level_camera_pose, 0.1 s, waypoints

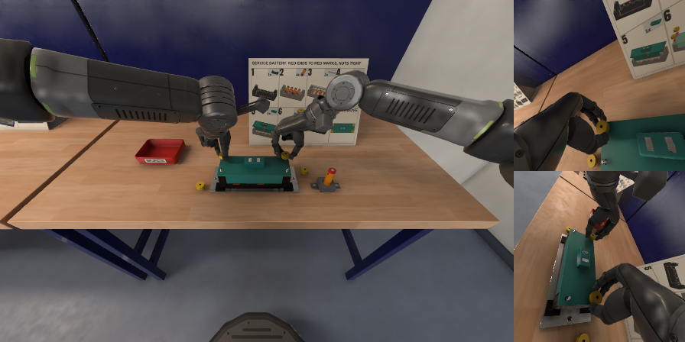R 86 328 398, 1 100 1, -89 0 46, 17, tips 16 29 124, 24 62 126, 6 60 126, -10 43 56, -22 42 51. L -101 328 397, 0 100 0, 41 0 -91, 16, tips 14 -28 124, 24 -60 126, 5 -59 125, -10 -42 56, -22 -41 51. Base. Head 0 36. Camera 414, 0 71 70, 100 0 0
R522582349501600501411500546017t500500500i500500500m500500500r500500500l500500500 L475582349500600500541500409016t500500500i500500500m500500500r500500500l500500500 B500500500 E500500

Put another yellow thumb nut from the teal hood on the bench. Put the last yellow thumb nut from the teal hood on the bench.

R522582349500600500401500486003t500520493i498488496m500490495l501500500 L475582349500600500587500451002t505479493i497514495m501508496 B501501500 E503497
